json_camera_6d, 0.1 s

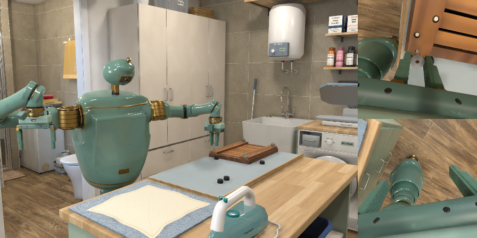R -553 107 1267, 0 99 14, -100 2 -10, 110. L 203 141 1857, 0 99 14, 75 9 -66, 24. Base. Camera 497, 0 -99 -14
{"right": {"position": [-0.553, 0.107, 1.267], "rotation": [0.098, 0.142, -0.985, -0.995, 0.017, -0.097], "gripper": 0.110}, "left": {"position": [0.203, 0.141, 1.857], "rotation": [0.664, -0.111, 0.739, 0.748, 0.093, -0.658], "gripper": 0.024}, "base": [0.000, 0.000, 0.000]}

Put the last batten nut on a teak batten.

{"right": {"position": [-0.553, 0.107, 1.267], "rotation": [0.098, 0.142, -0.985, -0.995, 0.017, -0.097], "gripper": 0.110}, "left": {"position": [0.203, 0.143, 1.857], "rotation": [0.665, -0.111, 0.739, 0.747, 0.094, -0.658], "gripper": 0.000}, "base": [0.000, 0.000, 0.000]}
